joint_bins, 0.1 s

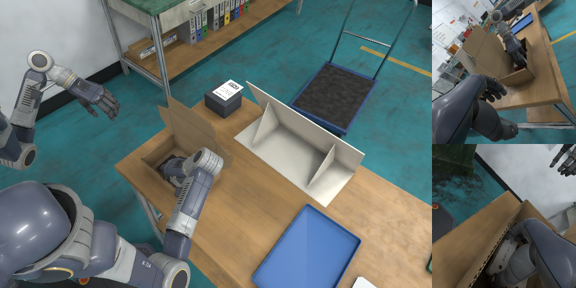R joints 36 27 -59 85 62 -90 -77, 400 -60 870, 0 4 -100, -23 97 4, 83, tips 14 -2 125, 21 85 129, 5 107 126, -13 98 122, -28 98 106. L joints 83 24 -52 115 73 -108 -60, 359 254 1016, 14 -12 -98, -43 89 -17, 60, tips 15 -9 125, 21 -84 125, 4 -84 126, -12 -85 122, -27 -87 109. Torso joints 661. Base. Camera 150 -491 1708, 44 43 -79, 69 -72 0

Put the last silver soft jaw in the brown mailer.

128 128 128 128 128 128 128 180 127 114 130 130 128 129 127 139 130 128 132 127 128 128 128 128 128 128 128 128 128 128 159 128 128 128 128 128 128 128 128 128 128 128 128 128 128 128 128 128 128 128
